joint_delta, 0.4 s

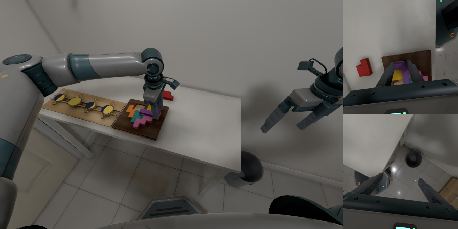R joints 85 88 -76 138 -83 96 -129, 358 -429 148, 0 0 -100, 0 -100 0, 128. L joints 85 19 -91 104 85 -88 -27, 548 14 54, 0 0 -100, -93 38 0, 46. Torso joints 629. Camera 129 -10 567, 61 -6 -79, -10 -100 0

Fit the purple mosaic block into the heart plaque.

L493501496501492504501489
